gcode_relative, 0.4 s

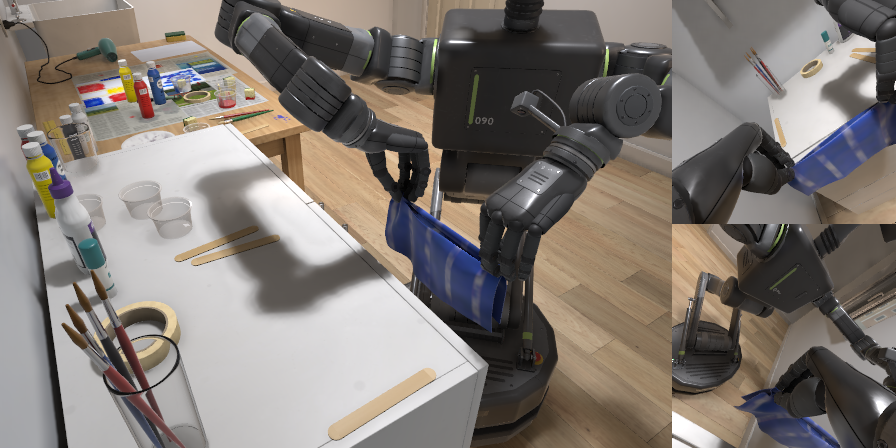R 415 -166 94, 2 23 -97, -72 68 14, 0, tips 14 39 125, 20 52 126, 4 49 126, -13 47 121, -28 49 110. L 557 -29 91, 10 -11 -99, -71 69 -15, 0, tips 15 -38 125, 22 -51 126, 4 -50 125, -12 -47 122, -28 -49 109. Camera 1052 -94 482, -79 -22 -58, -25 97 -4

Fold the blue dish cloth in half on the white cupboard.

T1 G91 G1 X27.2 Y-28.4 Z-40.2 A2.0 B0.0 C-0.8 S0.0
T2 G91 G1 X28.3 Y-28.0 Z-37.0 A-0.9 B-0.8 C-0.9 S0.0
